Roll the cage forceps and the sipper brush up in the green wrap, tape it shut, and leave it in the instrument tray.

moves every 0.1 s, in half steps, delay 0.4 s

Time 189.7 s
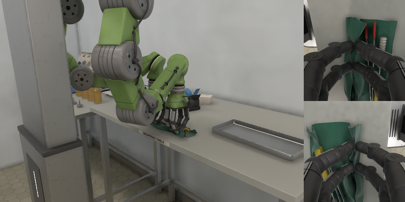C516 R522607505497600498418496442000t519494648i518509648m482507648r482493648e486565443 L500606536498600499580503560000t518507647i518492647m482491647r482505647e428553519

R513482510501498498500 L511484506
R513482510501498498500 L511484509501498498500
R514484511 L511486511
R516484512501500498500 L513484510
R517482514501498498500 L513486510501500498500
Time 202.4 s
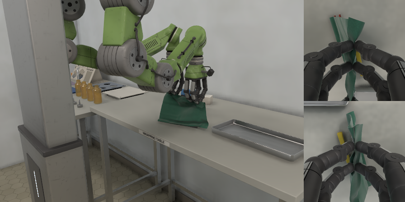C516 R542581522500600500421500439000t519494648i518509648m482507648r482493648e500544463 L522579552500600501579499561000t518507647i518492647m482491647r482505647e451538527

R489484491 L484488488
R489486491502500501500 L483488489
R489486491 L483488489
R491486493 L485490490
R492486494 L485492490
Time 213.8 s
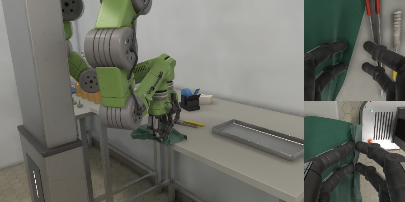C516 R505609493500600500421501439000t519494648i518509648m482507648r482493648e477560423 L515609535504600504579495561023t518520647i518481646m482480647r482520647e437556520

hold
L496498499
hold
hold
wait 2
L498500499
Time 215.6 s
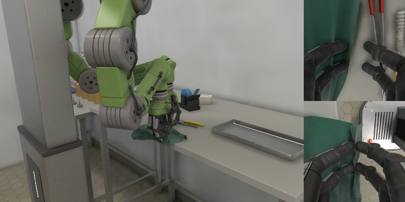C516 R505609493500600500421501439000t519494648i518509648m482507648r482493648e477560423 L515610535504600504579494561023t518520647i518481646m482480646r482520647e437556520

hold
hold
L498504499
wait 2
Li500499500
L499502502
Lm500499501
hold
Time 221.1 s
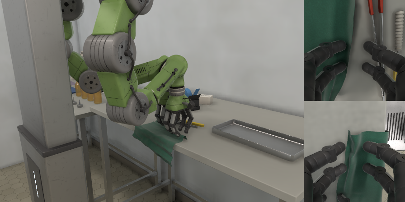C516 R522607499503600502416504446024t519480646i518520646m482520646r482480646e481561435 L515610535504600504579494561023t518520647i518480647m482480647r482520647e437556520

R495508503 Lm500500499
R496512502 Lm500500499
R500514500 Li500499500m500500501
R500510500 Lm500500501
hold
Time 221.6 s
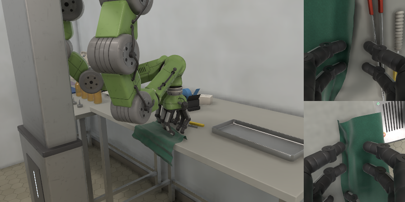C516 R520608503500600500407500462024t519480646i518520646m482520646r482480646e483561438 L515610535504600504579494561023t518520647i518480647m482480647r482520647e437556520

hold
hold
R498500499
R498504499
R498510499
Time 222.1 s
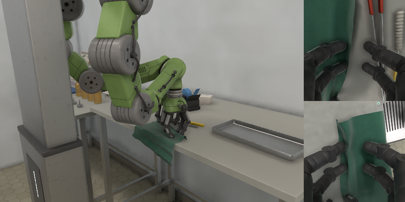C516 R520610503500600500407500462024t519480646i518520646m482520646r482480646e483562438 L515610535504600504579494561024t518520647i518480646m482480646r482520647e437556520

R498512499
R498512499
R498514499t500503499i500495499m500495499r500504499
R498512499t500506498i500492498m500491498r500508498 L500504500
R500508497i500492498r500508498 Lm500498500
R500506497i500496499r500505499
Rt500500501i500500501m500500501r500501501 L499502502m500498501
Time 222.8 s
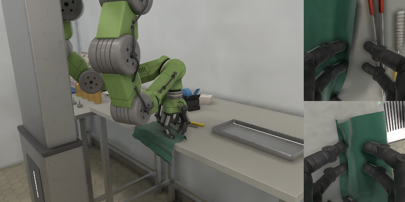C516 R520611503500600500407500462023t519480646i518520646m482520646r482480646e483562438 L515610535504600504579494561024t518520647i518480646m482481646r482520647e437556520

R498506499i500502502m500502502r500498502 Lm500498501
Rt500498502i500503502m500503502r500497502
L498502499i500500501
Lm500498501
Rm500503501
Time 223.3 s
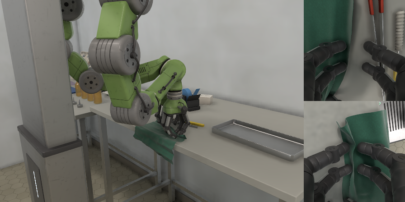C516 R520612503500600500407500462009t519487644i518512644m482512644r482488644e482563438 L515610535504600504579494561024t518520647i518480646m482480646r482520647e437556520

Rm500504502r500497502
Lm500498501
Ri500503502r500496502 Li500499500
hold
R501508498t500495502i500506502m500507502r500493502
R507508501t500483503i500518503m500518503r500482503 Li500498501
R510508503t500476502i500529502m500528502r500471502
R512510504t500473501i500529501m500528501r500471501
R513512503t500477498i500526499m500526499r500474499
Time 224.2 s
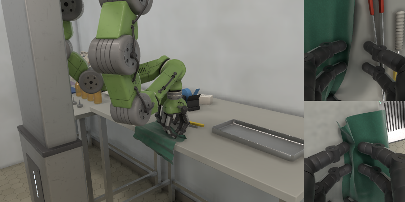C516 R520611503501600500407501462010t519486645i518512645m482513645r482488645e483563438 L515610535504600504579494561023t518520647i518481647m482480647r482520647e437556520

R512512501t500488499i500521499m500522499r500479499
R512510501t500497500i500517499m500517499r500484499
R512508501t500502500r500489499 Lm500498501
R509506502 Li500498500
Rt500502500i500498501m500498501r500502501
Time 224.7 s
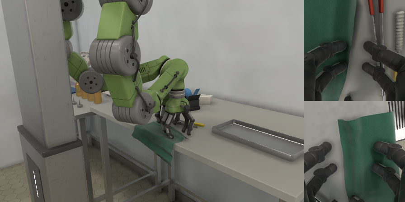C516 R523611505500600500407500462072t519454646i518542646m482542646r482458646e484562440 L515610535504600504579494561023t518520647i518480647m482480647r482520647e437556520

R501506498t500507500i500484501m500484501r500517501 L498502499
Rt500512499i500474500m500475500r500526499
Rt500513499i500474499m500474499r500527499
Rt500493501i500502501m500502501r500497501
Ri500512502m500511502r500486502 Li500500501
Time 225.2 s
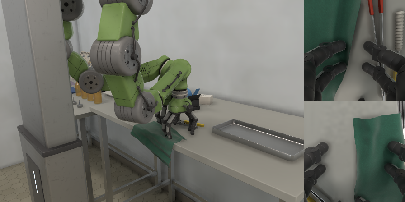C516 R525611506500600500407500462083t519456646i518555645m482555645r482446645e485562442 L515610535504600504579494561024t518520647i518480647m482480647r482520647e437556520

Rt500486501i500517502m500516502r500480502 Li500501500
Rt500495500i500513501m500512501r500485500
Rt500499500i500509500m500509500r500489500 Lm500497500
Ri500506500
Rr500497500
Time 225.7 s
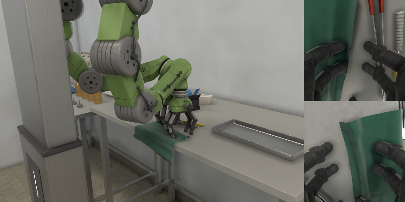C516 R525611506500600500407500462063t519459647i518538646m482538646r482463646e485562442 L515610535504600504579494561025t518520647i518479647m482480647r482520647e437556520

Ri500501500m500501500r500498500
Rr500499500
Ri500499500m500499500r500501500 Lm500499501
Ri500498500m500498500r500502500
Ri500497501m500497500r500503500
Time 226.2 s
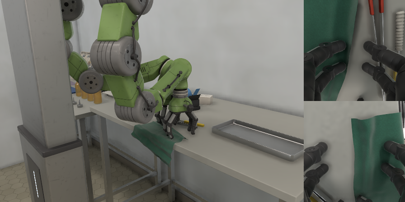C516 R525611506500600500407500462079t519455647i518550647m482550647r482450647e485562442 L515610535504600504579494561024t518520647i518480647m482479646r482520647e437556520

Ri500496501m500496500r500504500 Lm500499501
Ri500495501m500495500r500505500 L500504500
Rr500506500 Lm500500501
Ri500494501m500496501 L499502502
Rr500506501
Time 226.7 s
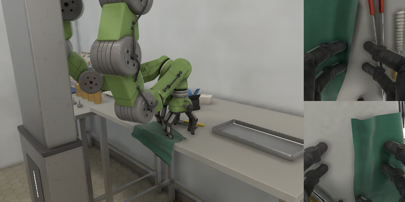C516 R525611506500600500407500462079t519455647i518550646m482549646r482450646e485562442 L515610535504600504579494561024t518520647i518480647m482479647r482520647e437556520

Ri500493501
Ri500493500m500497500
Rm500497500r500504500
Lm500499500
hold
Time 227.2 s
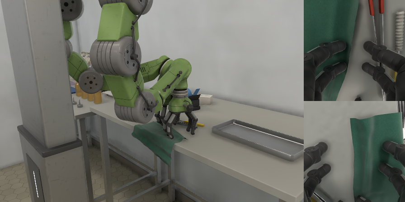C516 R525611506500600500407500462077t519454647i518547647m482546647r482454646e485562442 L515610535504600504579494561024t518520647i518480647m482480647r482520647e437556520

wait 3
Ri500498501r500502501
R500498500t500504499i500494500m500494500r500506500
R500492497t500510499i500489500m500489500r500511500
R500488497501500498500t500512500i500488500m500488500r500512500
R499486494502500497500t500512500i500488500m500488500r500512500 L498502499
R502488494504498495500t500511500i500488500m500488500r500512500 Lm500500501
R503494492t500512500i500488500m500488500r500512500
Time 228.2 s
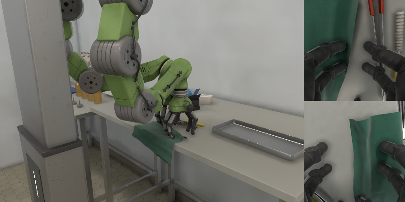C516 R525611506500600500407500462068t519457646i518540647m482541647r482459647e485562442 L515610535504600504579494561024t518520647i518480647m482480647r482520647e437556520

R506498487504496495500t500511500i500488500m500488500r500512500
R508498483502496494500t500511500i500488500m500488500r500512500
R508500483502496494500t500504500i500498500m500498500r500502500
R508500486502498497500t500506498i500491497m500491497r500509497
R504502488502498497500t500503500i500497500m500496500r500504500 Lm500499500
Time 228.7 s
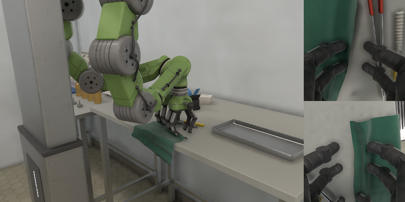C516 R526608504502600502408503462030t519476646i518522647m482523647r482477647e484562440 L515610535504600504579494561024t518520647i518480647m482480647r482520647e437556520

R502506494t500504500
R500512497t500502501
R498518499t500503499i500495498m500495498r500505498
R498516499t500508497i500486494m500486494r500514494
R498510499t499500500i500499500m500499500r500501500
